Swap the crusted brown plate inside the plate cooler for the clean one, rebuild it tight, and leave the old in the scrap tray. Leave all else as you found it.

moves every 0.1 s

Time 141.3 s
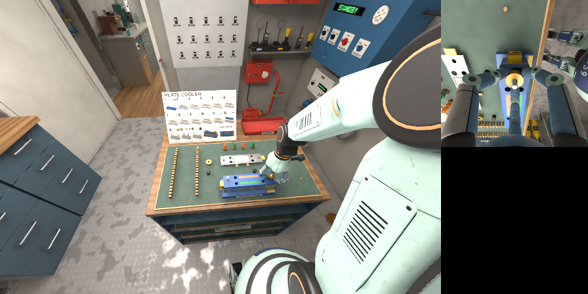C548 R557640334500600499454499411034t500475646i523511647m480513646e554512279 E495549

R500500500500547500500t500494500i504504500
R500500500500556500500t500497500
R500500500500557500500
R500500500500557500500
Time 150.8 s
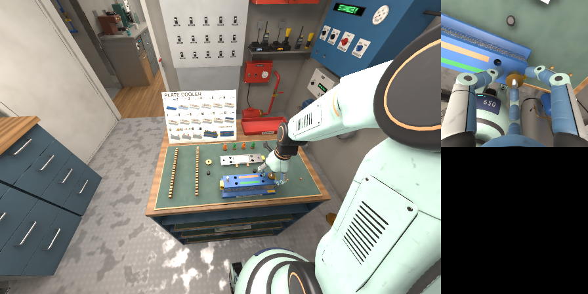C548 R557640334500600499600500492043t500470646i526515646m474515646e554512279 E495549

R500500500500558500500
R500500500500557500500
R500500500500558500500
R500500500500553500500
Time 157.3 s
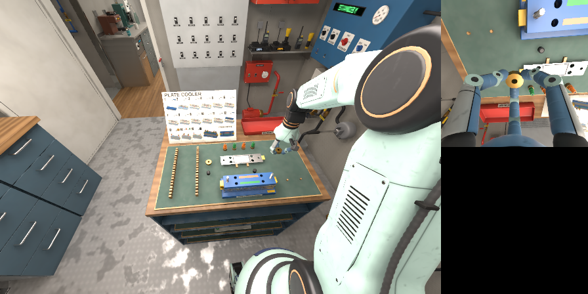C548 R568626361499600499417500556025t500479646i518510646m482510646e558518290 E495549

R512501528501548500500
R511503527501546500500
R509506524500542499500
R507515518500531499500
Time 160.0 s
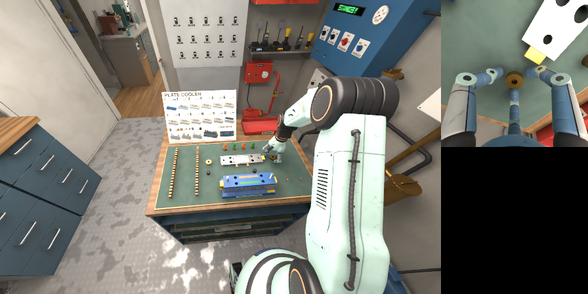C548 R574661376500600499490501600045t500469646i527516646m474515646e563539315 E495549

Rt500510497i488493496m512493496
Rt500516495i480488492m519489492
Rt500515495i482490492m517490492
R500494500t500480502i520512503m479512503
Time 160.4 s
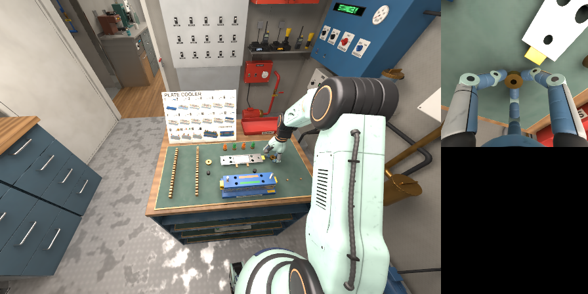C548 R574661376500600499490501600026t500477644i518510643m483510643e563539315 E495549

R500485500t500462502i535521503m463522502
R500475500t500461500i538522501m461523500
R500467500t500484500i517510500m483510500
R501462500t500501500i501500500m499500500
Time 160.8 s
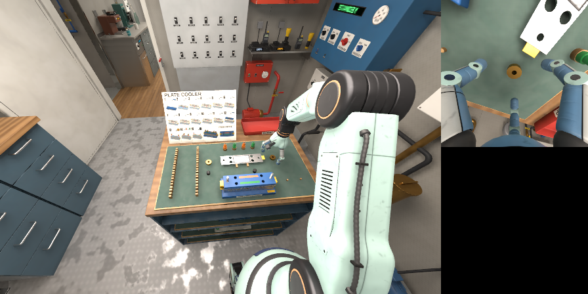C548 R574651376500600500490500600104t500440646i552530646m448530646e562534310 E495549

R501460500t500506501m506497501
R498462499i496498500
R494467495t500502500i498499500
R488474489
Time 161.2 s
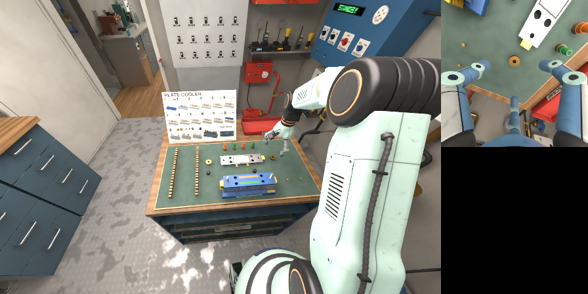C548 R573635375500600500490500600093t500446647i547527647m453527647e561527303 E495549

R480482481
R473490473
R469496469
R466499467
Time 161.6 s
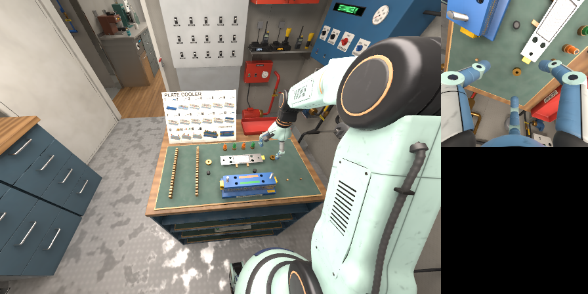C548 R562630364500600500490500600092t500446646i547527647m453527647e556519293 E495549

R465500466
R465500465
R465499466
R465499466
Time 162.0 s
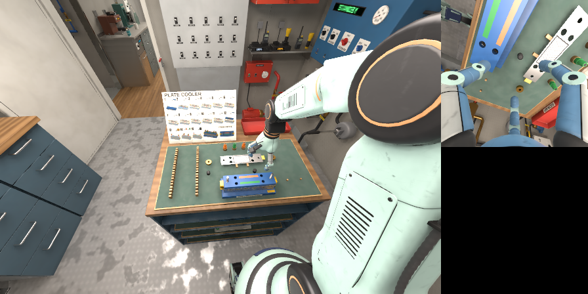C548 R547630349501600500491500600092t500446646i547527647m453527647e550513282 E495549

R466500466499500501500
R471501472
R478503479
R487503488
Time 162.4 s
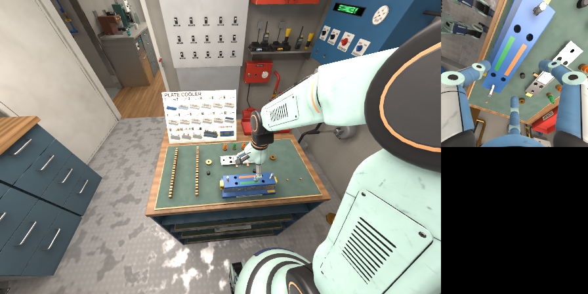C548 R534630337501600500491500600092t500446646i547527647m453527647e547510274 E495549

R495502496
hold
hold
hold
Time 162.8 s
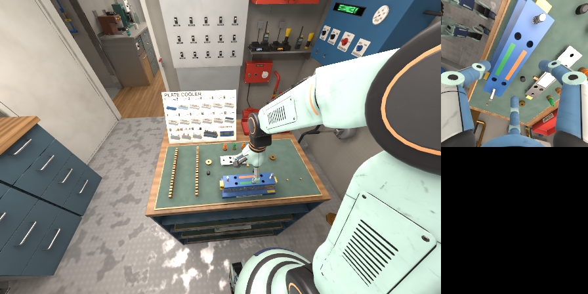C548 R533631336500600499491501600092t500446646i547527647m453527647e547510274 E495549

hold
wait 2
R500513499
R499526499
R499527500
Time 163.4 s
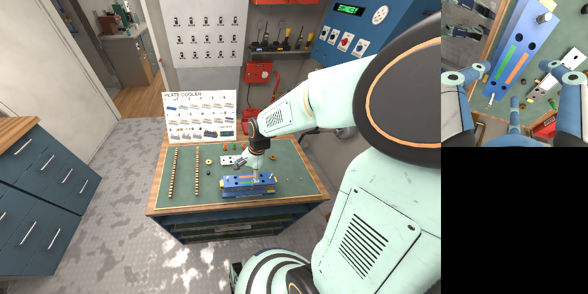C548 R533637335500600499491501600092t500446646i547527647m453527647e546512278 E495549

R500522500
R500519499
R500516499
R500509500
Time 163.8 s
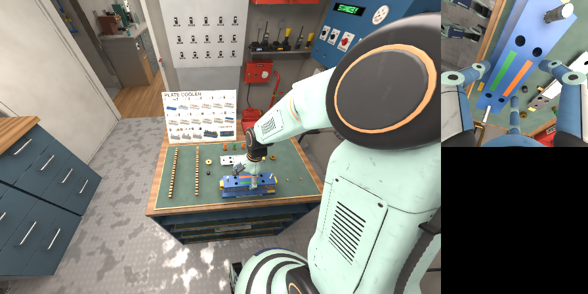C548 R533645335500600499491501600092t500446646i547527647m453527647e545515284 E495549

hold
hold
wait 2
Rt500513500i486492500m514491500
hold
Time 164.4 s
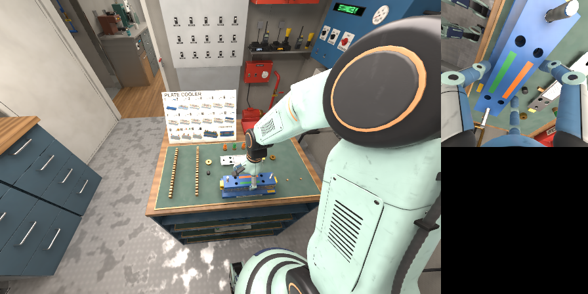C548 R533646335500600499491501600085t500449647i544525647m456526647e545515284 E495549

hold
Rt500510500i488491499m511493499
Rt500516498i486487497m513489497
Rt500520497i484484495m515486496
